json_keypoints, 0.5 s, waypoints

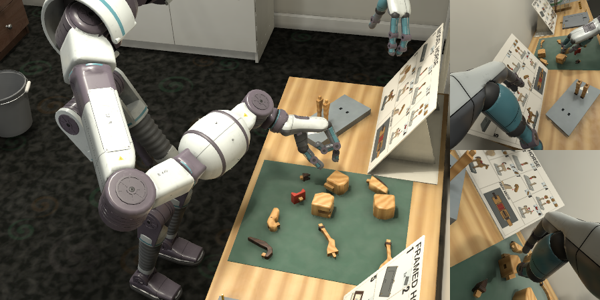R 675 -72 92, 49 -16 -86, 76 56 33, 12, tips 21 36 153, 24 81 155, 9 55 92. L 715 336 249, -20 -10 -97, -66 75 6, 119, tips 21 14 152, 30 -130 154, 6 -130 154. Camera 1038 -1330 1290, -35 66 -66, 91 41 -7
{"right": {"points": [616.1, -53.1, 194.9, 662.9, -80.9, 86.8, 686.9, -63.3, 97.3], "thumb": [21.0, 35.6, 153.1], "index": [23.5, 80.5, 155.1], "middle": [8.9, 54.5, 92.4]}, "left": {"points": [739.6, 348.3, 365.5, 669.3, 388.4, 252.9, 760.7, 284.0, 244.5], "thumb": [21.4, 13.6, 151.9], "index": [29.9, -129.6, 153.6], "middle": [5.8, -130.1, 154.5]}}

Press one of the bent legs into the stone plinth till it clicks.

{"right": {"points": [804.5, -209.7, 203.1, 807.8, -204.2, 82.2, 837.8, -194.9, 87.6], "thumb": [21.1, 35.9, 153.1], "middle": [8.9, 55.2, 92.3]}, "left": {"points": [739.6, 348.7, 365.6, 669.3, 388.8, 253.0, 760.7, 284.4, 244.5], "thumb": [21.4, 13.5, 151.9]}}
